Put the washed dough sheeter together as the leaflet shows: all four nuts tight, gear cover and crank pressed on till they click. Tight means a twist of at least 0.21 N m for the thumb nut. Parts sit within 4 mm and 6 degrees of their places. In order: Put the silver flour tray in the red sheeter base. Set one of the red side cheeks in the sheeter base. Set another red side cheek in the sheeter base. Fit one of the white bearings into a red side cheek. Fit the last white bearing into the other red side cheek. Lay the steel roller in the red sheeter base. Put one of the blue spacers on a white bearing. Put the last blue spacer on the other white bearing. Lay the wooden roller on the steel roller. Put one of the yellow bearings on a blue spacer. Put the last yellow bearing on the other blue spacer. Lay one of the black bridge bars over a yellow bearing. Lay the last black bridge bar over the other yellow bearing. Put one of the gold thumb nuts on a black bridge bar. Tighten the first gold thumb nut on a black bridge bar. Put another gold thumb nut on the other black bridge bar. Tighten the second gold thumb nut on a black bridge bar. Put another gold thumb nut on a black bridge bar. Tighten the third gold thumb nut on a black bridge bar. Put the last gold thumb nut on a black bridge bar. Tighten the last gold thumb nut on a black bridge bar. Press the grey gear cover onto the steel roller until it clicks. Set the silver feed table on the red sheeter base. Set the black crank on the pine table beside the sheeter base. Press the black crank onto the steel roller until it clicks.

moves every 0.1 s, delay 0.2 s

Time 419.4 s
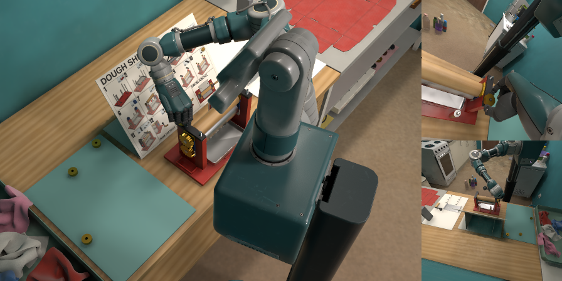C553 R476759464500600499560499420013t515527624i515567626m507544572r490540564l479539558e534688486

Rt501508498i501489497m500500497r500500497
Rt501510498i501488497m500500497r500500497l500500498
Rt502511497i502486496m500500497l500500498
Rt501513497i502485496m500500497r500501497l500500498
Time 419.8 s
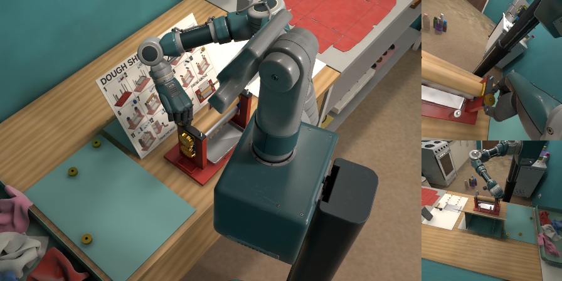C553 R476759464500600499560499420013t514527624i515567626m507544569r490540561l480539555e534688486

R501499498m500500497l500501498
Rt502512497m500501498
Rr499501499l500501499
hold
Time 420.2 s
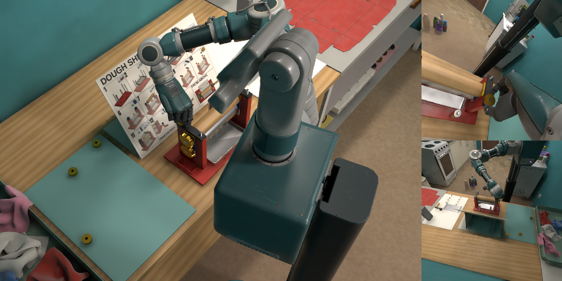C553 R476759464500600499560499420013t514528624i515567626m507544564r490541557l479540552e534688486

hold
Rr500502499l500501500
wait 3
R500499499501505500500
R500499499501509500500
R500499499500512500500
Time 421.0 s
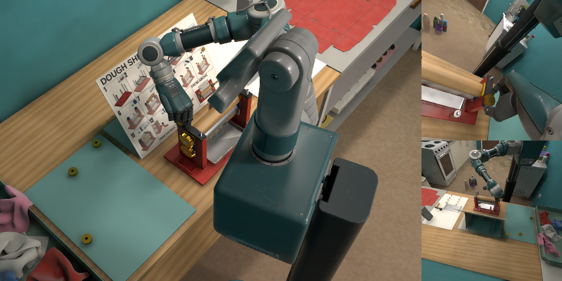C553 R476759464500600499560499420014t514527624i515566625m507545563r490543556l478542551e534688486

R500500499500512500500
R500500498500512500500
R500499498500512501500
R501499499500512501500
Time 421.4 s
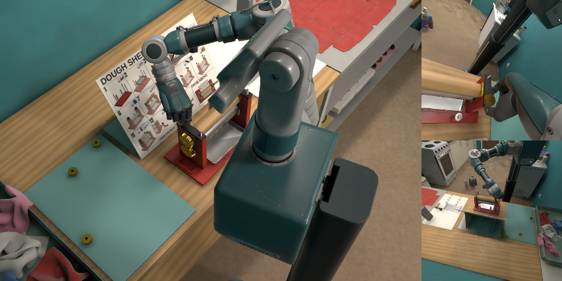C553 R477759464501600500547499412014t513527624i515567626m507545563r490543556l478542551e537688486

R501499499500512500500
R501499499500512500500
R500500499500512500500
R500500499500512500500
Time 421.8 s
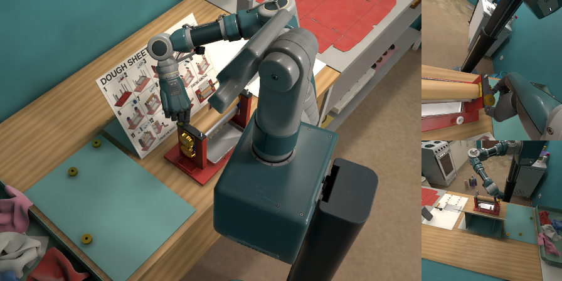C553 R477759464500600500532499405013t512527624i515566625m507545563r490543556l478542551e541687486

R500499498500512500500t505513497i502487496
R500499498500511501500
R500499498500511501500
R501499499500512500500
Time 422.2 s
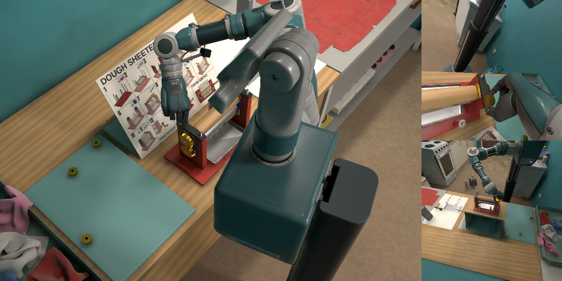C553 R477759464500600499516499401012t512528624i515565625m507545563r490543556l478542551e544687486

R501499499500512500500t507513497i501488497
R500499499500512500500
R500499498501512500500
R500500498501512500500
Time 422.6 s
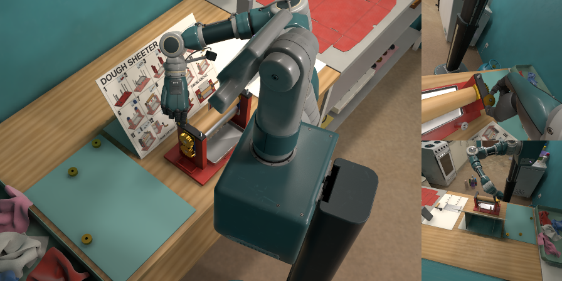C553 R477759464500600499501499400012t511528624i516565625m507545563r490543556l478542551e548686486

R500500498500512500500t509513497
R501499499500512500500
R501500499500509500500
R501500499500507501500t512513497i501489497
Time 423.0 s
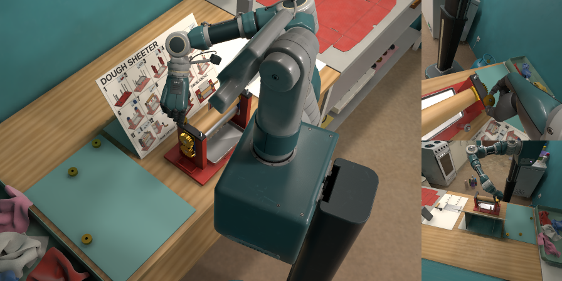C553 R477759463500600500485500401012t510527624i516565625m507545563r490543556l478542551e552685486

R500500499500505501500
R500499498500505500500
R500499498500505500500
R501499498500505500500
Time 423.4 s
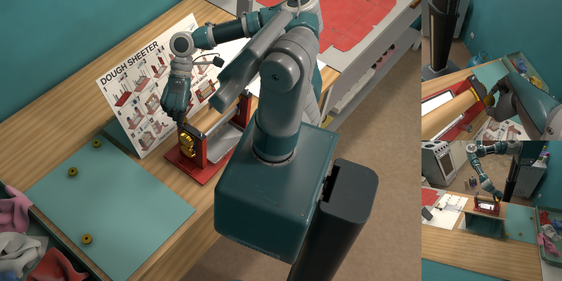C553 R477759463500600499477499403012t510527624i516565625m507545563r490543556l478542551e555684485

R501499498500505500500
R501500498500505500500
R501499498500504500500
hold
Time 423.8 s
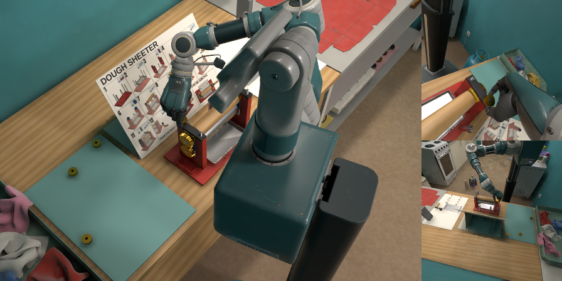C553 R476759463500600499471499404013t510527624i516565625m507545563r490543556l478542551e556684485

hold
hold
R503500497500503500500
R503500497500513500500
R503500498500523499500
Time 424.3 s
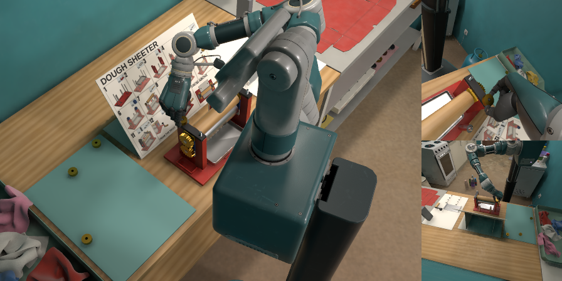C553 R476758463499600499469499405013t513527624i515565625m507545563r490543556l478542551e556683485

R503500498500528499500
R503500497500529500500
R502500496500531500500
R502500496500532499500
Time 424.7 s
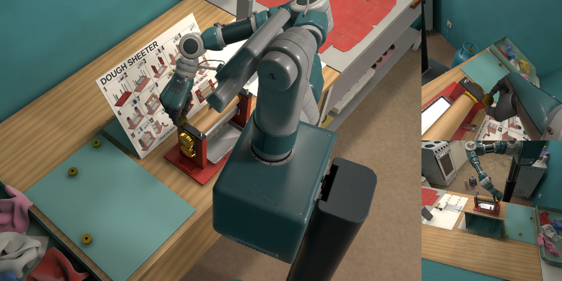C553 R476759464500600500450499414012t511528624i516564625m507545563r490543556l478542551e562681484

R503500496500532499500
R503499494499524500500
R503499492499512500500
hold
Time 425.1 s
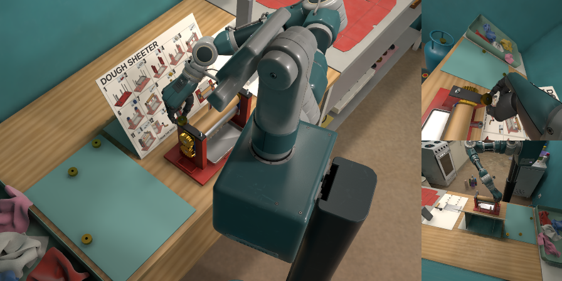C553 R475759465500600501416500446008t510530623i516562625m507545563r490543556l478542551e569678481

hold
R500499498500500500500t510511497i501491497
Rt505505499i500496499
Rt499500500i500501500
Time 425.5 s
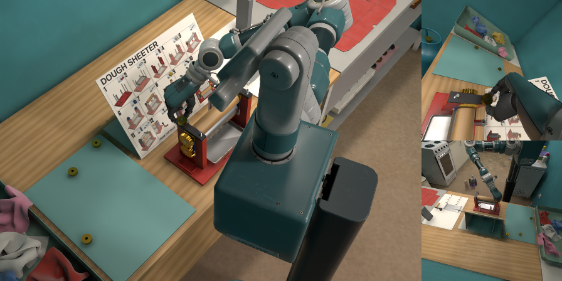C553 R475759465499600500410499455010t511529624i515563625m507545563r490543556l478542551e571677481

Rt498499500i500502500
Rt500499500i500502500
Rt501498500i500502500
R500500498t501497500i500503500
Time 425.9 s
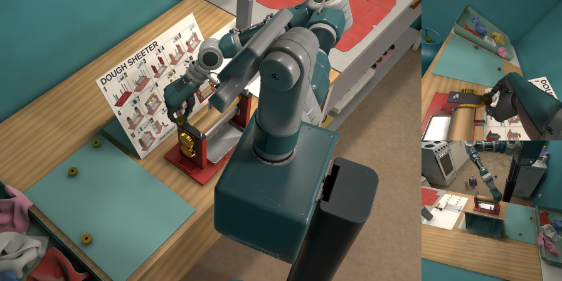C553 R475758465499600500410499455012t510528624i515564625m507545563r490543556l478542551e570677481

Rt503493500i500507500m500499504r500500503l500500502
Rt504494500m500500506r500498506l500499503
Rt503497500m499500506r500496505l500499503
Rm499500506r500498505l501498505
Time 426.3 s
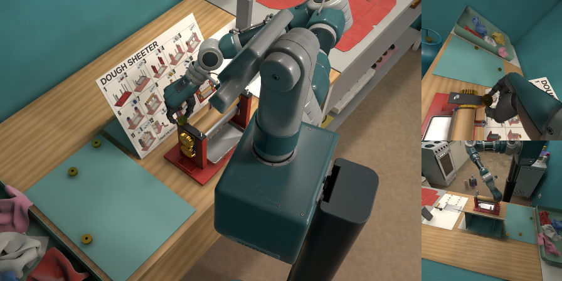C553 R475758464499600500411499455018t511524624i515568625m507545564r490543557l478542552e570677481

Rm500499505r500501503
Rr500501503l501499504
Rm500500502r500500502l500500502
hold
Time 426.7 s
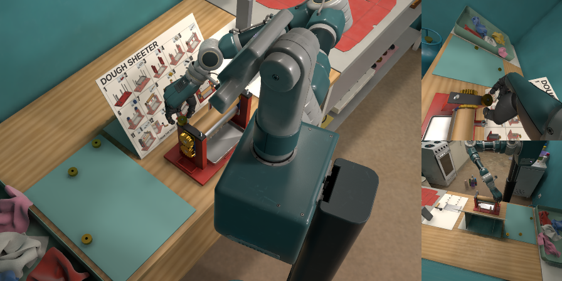C553 R475758464499600500411499455023t514521624i515572625m506544572r490541563l479540557e570677481

Rr500499501l500500501
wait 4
R501499498500497500500
R502500498501487500500
R502500498501477500500
R502499498500471500500
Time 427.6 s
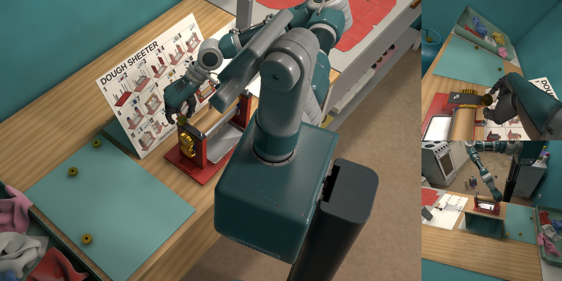C553 R475758464499600500411499454022t514521624i515572625m506544574r490540566l479539560e570677481

R502499498499469500500
R502499499500468500500
R503500499500467500500
R502499499500467500500
